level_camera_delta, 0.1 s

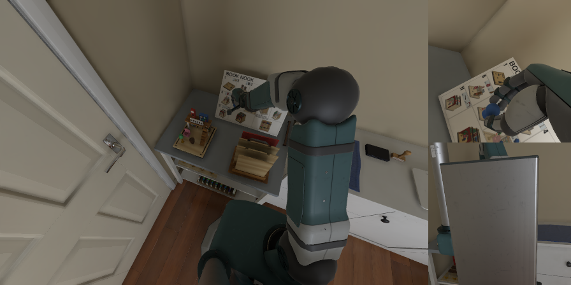R 112 639 599, 3 97 24, -20 -23 95, 18, tips 15 30 125, 24 63 126, 6 63 125. Base. Head 24 60. Camera 1653, 0 86 50, 100 0 0

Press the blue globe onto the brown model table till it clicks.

R439501483501489501498t500502500i499498499 B500500500 E500500
